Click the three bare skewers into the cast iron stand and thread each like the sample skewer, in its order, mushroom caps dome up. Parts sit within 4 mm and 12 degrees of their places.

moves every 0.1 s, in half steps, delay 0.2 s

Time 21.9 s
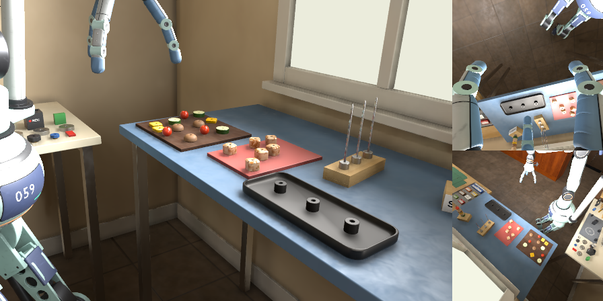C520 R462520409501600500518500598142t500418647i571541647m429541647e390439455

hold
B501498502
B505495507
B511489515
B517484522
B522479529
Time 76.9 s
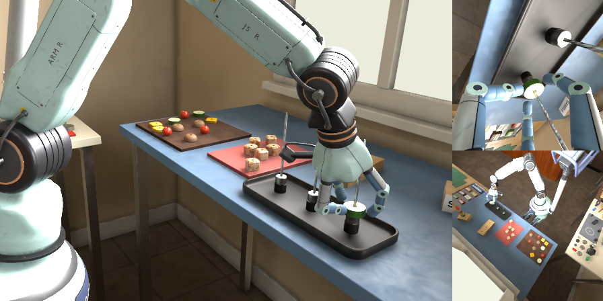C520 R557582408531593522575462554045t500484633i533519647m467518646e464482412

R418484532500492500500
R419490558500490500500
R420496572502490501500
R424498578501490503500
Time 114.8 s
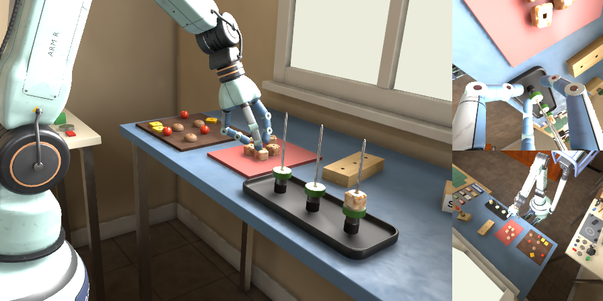C520 R518575472536592485585461466037t500484633i527516647m472516647e442474425

R495502605502536501500
R495502605500534500500
R492504586500526500500
R490506568503516499500
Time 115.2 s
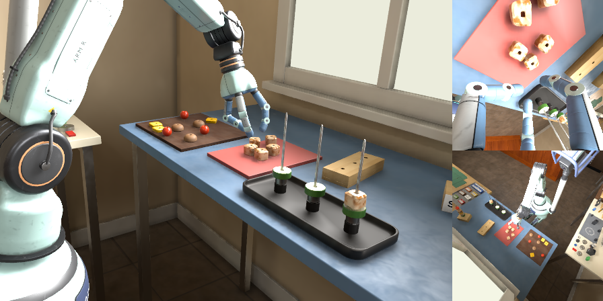C520 R517575496530592476573462443037t500484633i527516647m472516647e452481442

R489506543503508499500
R491506525
hold
R499500502
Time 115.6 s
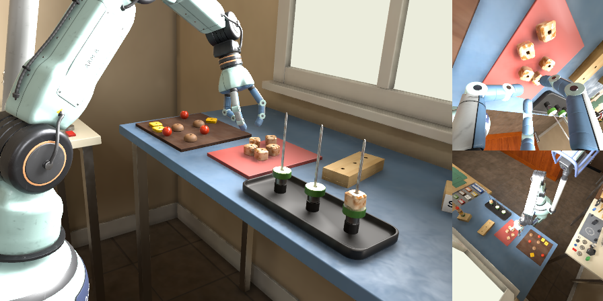C520 R515576509528592473566462435037t500484633i527516647m472516647e456489455

hold
hold
hold
R504520495500496500500
R507540490500494500500
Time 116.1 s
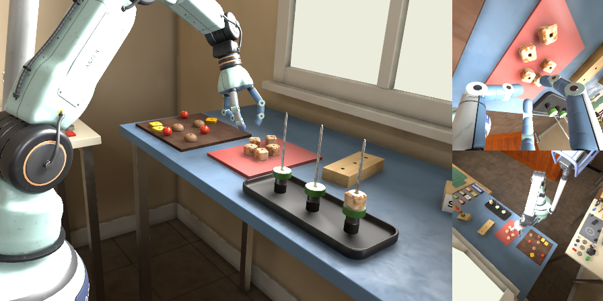C520 R514576509528592473566462435037t500484633i527516647m472516647e456489455

R507548490499492502500
R507546490499494502500
R506540492500496500500
R504532495
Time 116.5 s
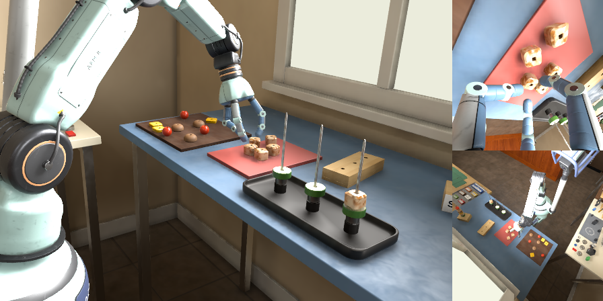C520 R516586507528592474569462439037t500484633i527516647m472516647e458491456

R501522498
R501514498
R501508498
hold
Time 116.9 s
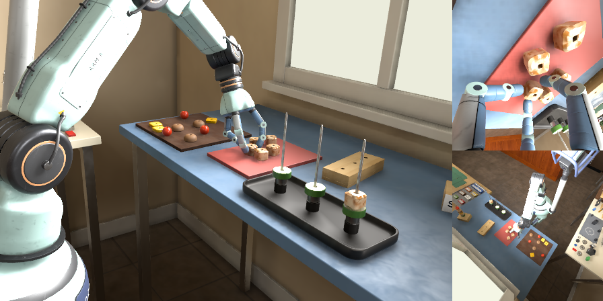C520 R517591507529592475570462439037t500484633i527516647m472516647e459492457

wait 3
Ri497498501m502498501
hold
Ri497498500
Ri496497499m504498500
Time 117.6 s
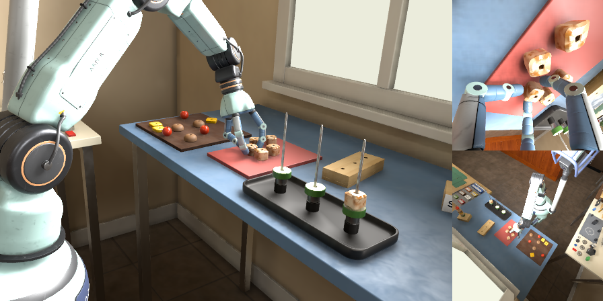C520 R517591507529592475570462439036t500484633i526515648m473516647e459492457

Ri495497499m504498500
Rm504498499
Ri496498499m504498499
Ri496498499m505498499
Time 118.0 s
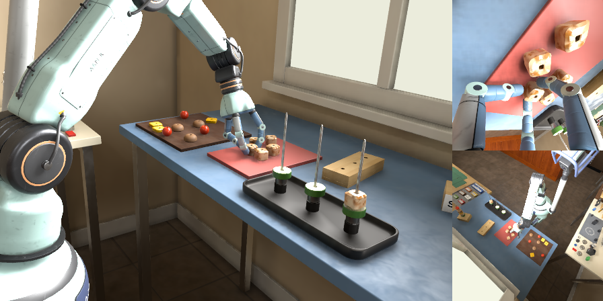C520 R517591507529592475570462439029t500484633i521512647m477513648e459492457

Ri496498499
Ri496498499
Ri495499499m505499499
Rm506499499
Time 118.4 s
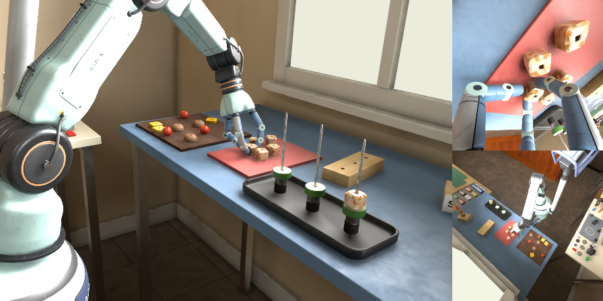C520 R517591506529592475570462439027t500484633i520511647m478512647e459492457

R500496500500498500500i494500499
R502474496500488500500
R503450488500478500500
R509436465500470500500
R519436443500464500500
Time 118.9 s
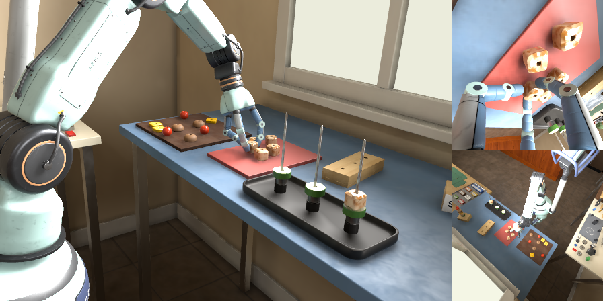C520 R517587506530592476573462444026t500484633i520511648m479512648e458491456

R525440430500462500500
R525442424499462502500
R525442424499462502500
R525442424500460500500
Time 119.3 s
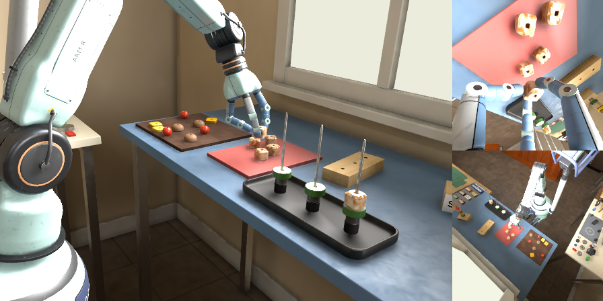C520 R522572491536592487587462469027t500484633i520512648m479512648e450479437

R526442422500460500500
R526442422498462499500
R527444424497462501500
R527444424499462502500
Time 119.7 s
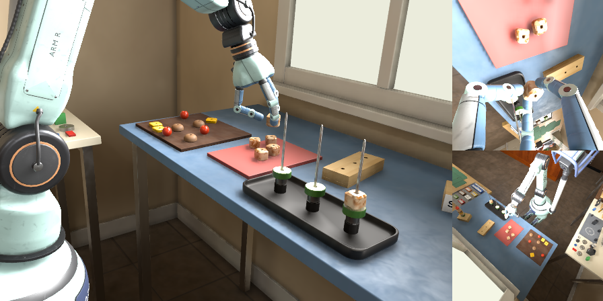C520 R527561477538592497592462492027t500484633i520512648m479512648e443474426

R527444424500462500500
R528444423498462499500
R529452421498460499500
R530460417500460500500
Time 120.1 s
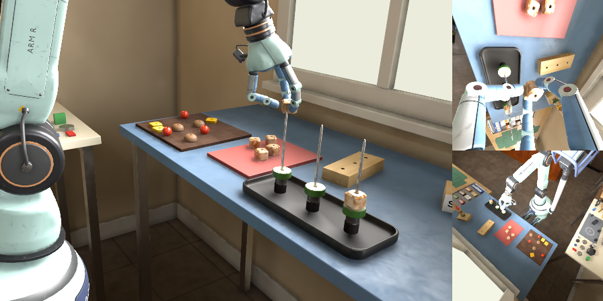C520 R534547458537592510590462522027t500484633i520512648m479512648e433471418

R530468413499462502500
R530476413498462499500
R528490423498470499500
R524502436498482499500
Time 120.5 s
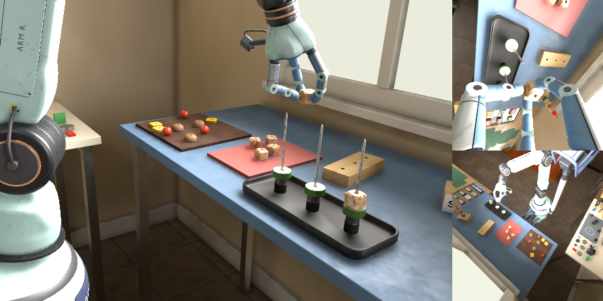C520 R539540442533592519581462544027t500484633i520512648m479512648e433471418

R516506454498492499500
R510506474
R503504488
hold
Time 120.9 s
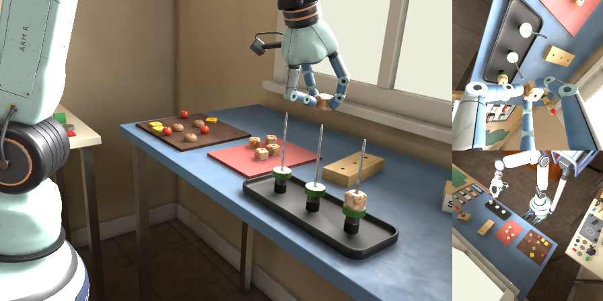C520 R544540429531592523575462554026t500484633i520512648m479512648e438472418

hold
hold
hold
R498516499500494500500
R499532497500490500500
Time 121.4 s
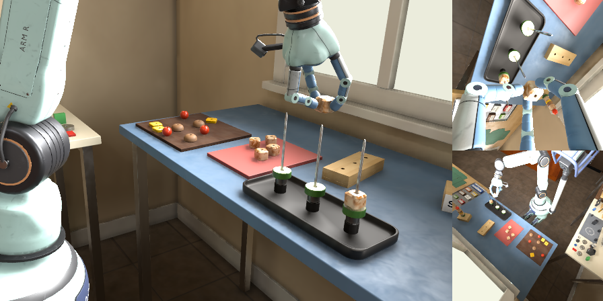C520 R544541429531592522575462554026t500484633i520512648m479512648e438472418

R499530497
R498524499500498500500
R500520500
R500524500
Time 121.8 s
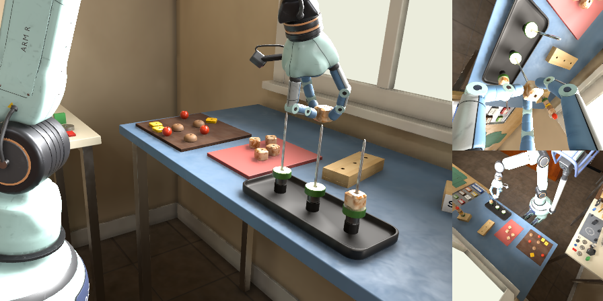C520 R544546428530592524572462557026t500484633i520512648m479512648e439472418

R500538500
R500552500
R500568500
R500578500
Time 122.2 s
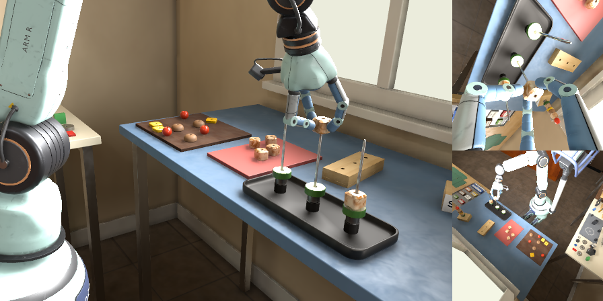C520 R544553428530592524572462558027t500484633i520512648m479512648e442473418

R500580500
R498578499
R498562499
R500542500
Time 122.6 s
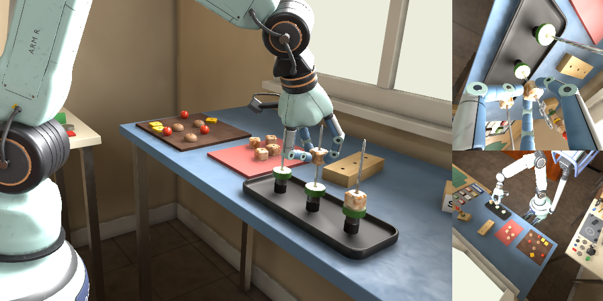C520 R544568428530592524572462558026t500484633i520512648m479512648e446474417

R500520500
hold
hold
hold
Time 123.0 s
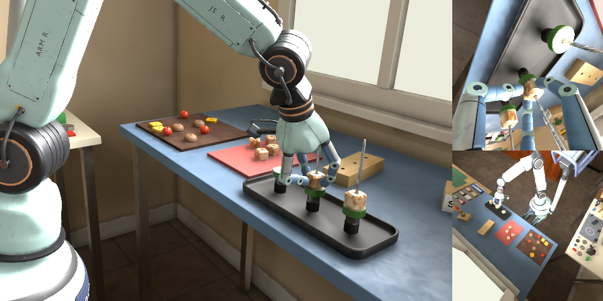C520 R544578428530592524572462558027t500484633i520512648m479512648e450476417

Ri502501500m497502500
hold
Ri502501499
Ri502502499m497502499
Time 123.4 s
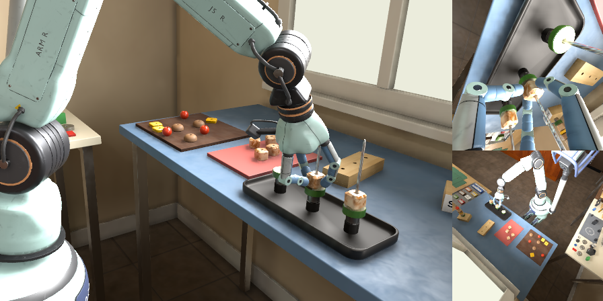C520 R544578428530592524572462557028t500484633i521512648m477513648e450476417

Ri503502499
Ri503502500
Ri504502500m498502500
Ri504502500
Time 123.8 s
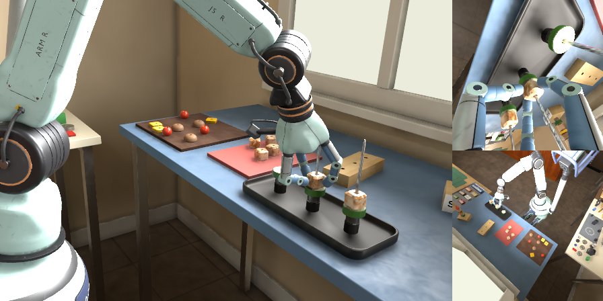C520 R544578428530592524572462557033t500484633i524514647m474514647e450476417

hold
hold
R477490483
R451478472
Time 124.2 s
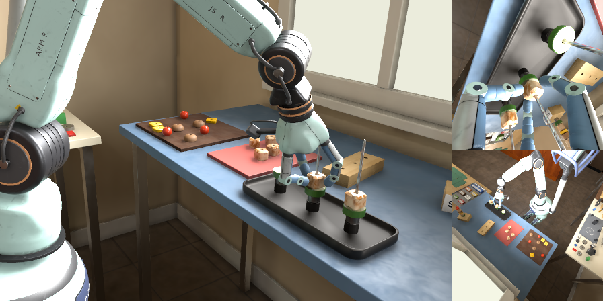C520 R544578428530592524572462557037t500484633i527516647m473516647e450476417

R431476498500504500500
R423486536500510500500m499500499
R425494565499512502500
R431500581499512502500
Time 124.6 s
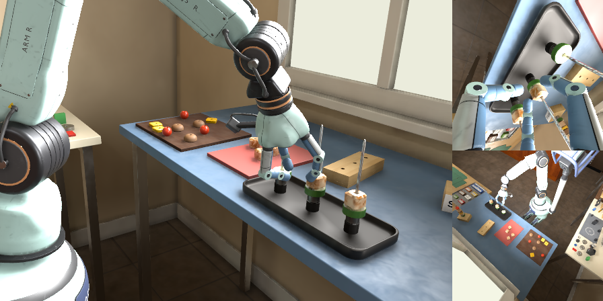C520 R530574429532592523574461555037t500484633i528516647m473516647e436471418

R444502591500512500500
R456502599502512501500
R470502603501512503500
R483502606502512501500
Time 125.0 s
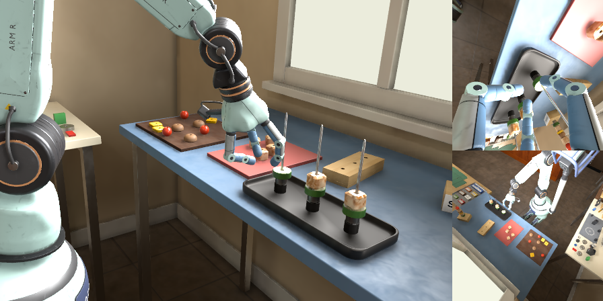C520 R517574448534592519579461547038t500484633i528516647m472516646e426470416

R500502609502514501500
R511502608502514501500
R523504606502512501500
R526504604502512501500
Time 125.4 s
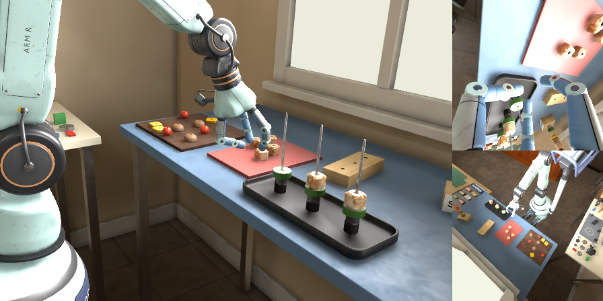C520 R516575471535592515584462539038t500484633i528516647m472516646e434471418

R518506587502510501500
R507506569503506499500
R499506546
R497504527
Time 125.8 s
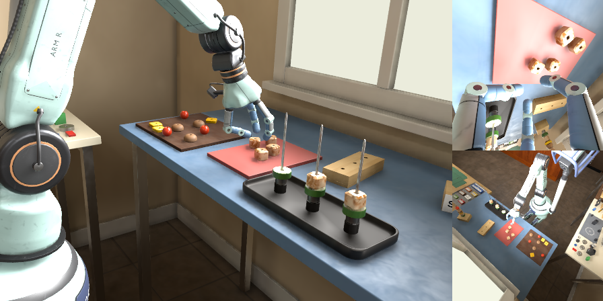C520 R520576490535593513587462533038t500484633i528516647m472516646e445475428

R498502510500500500500
hold
hold
R500500500
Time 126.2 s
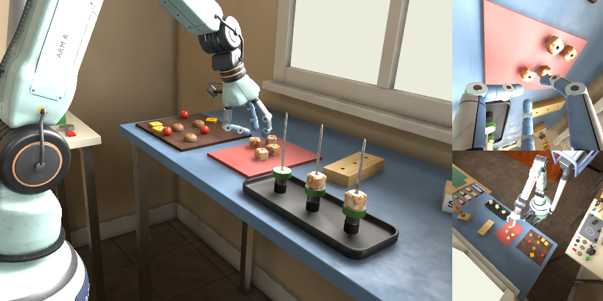C520 R519576494536592513587462532038t500484633i528516647m472516646e446476430

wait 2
R504520502
R509540504
R511548505500498500500
R509546504
R505538502
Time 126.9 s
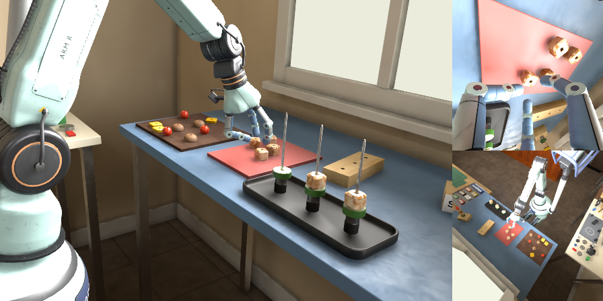C520 R521582495536593513587462532038t500484633i528516647m472516646e448477432

R504530502
R503522499
R503516499
R502508501
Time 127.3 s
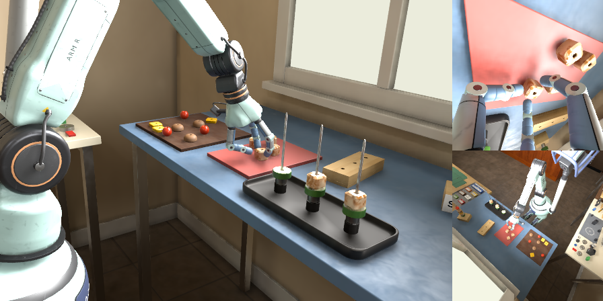C520 R522590495535593513586462533038t500484633i528516647m472516646e453480436

hold
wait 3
Ri498498501m503499501
hold
Ri497499501
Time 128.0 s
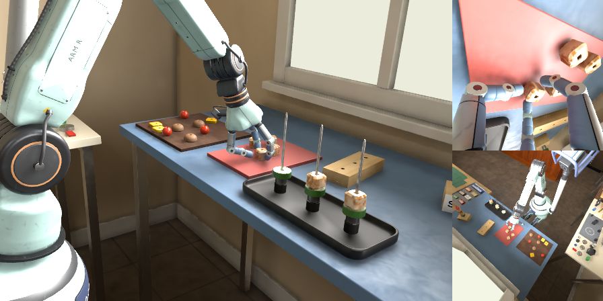C520 R522591495536592514586462533037t500484633i528516647m472516646e453480437

Ri496498500m503498501
Ri496498499m503498500
Ri496497499m503498500
Ri496498499m504497499
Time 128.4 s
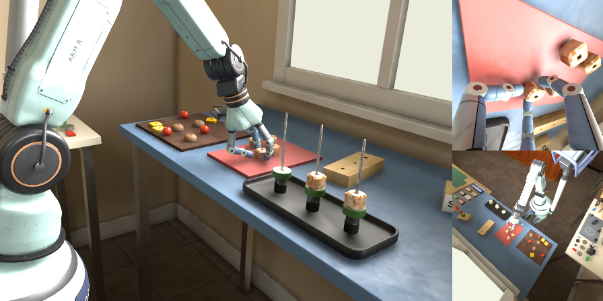C520 R522591495536592514586462533032t500484633i524514648m476514648e453480437

Ri496498500m504497499
Ri496498500m504498499
Rm505498499
Ri495498499m505499499
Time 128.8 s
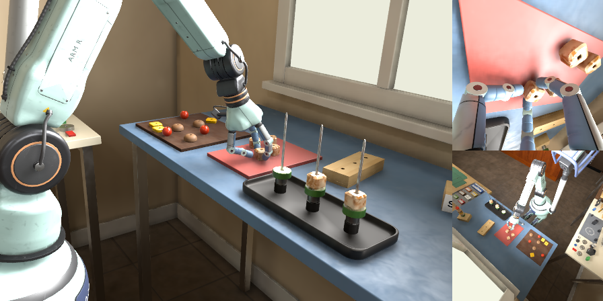C520 R522591495536592514586462533028t500484633i521512647m478512647e453480437

Ri494498498m505500499
R500496500i493498498m506500499
R500474496500496500500
R502446490500494500500i493499498m507500498
